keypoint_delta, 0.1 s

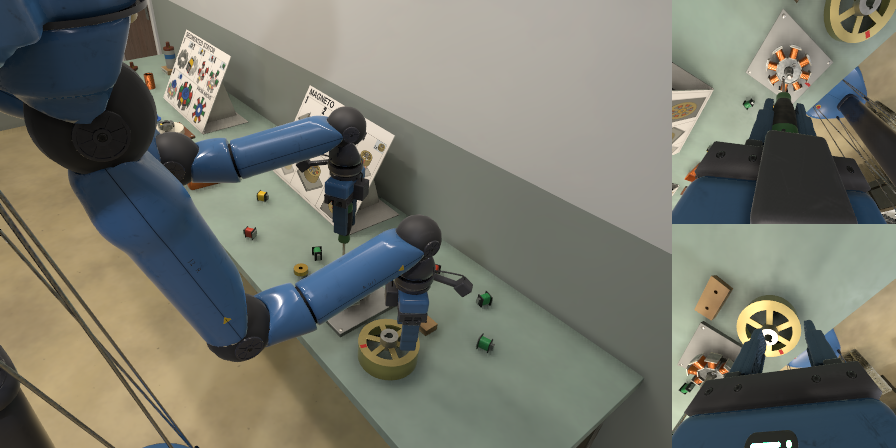R 139 723 651, 0 100 -1, -2 -1 -100, 55. L 22 627 865, 0 100 0, -44 0 -90, 30. Base. Camera 836, 0 59 81, 100 -1 0

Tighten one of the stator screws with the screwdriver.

R500500500 L500499501522501525479501476 B500500500
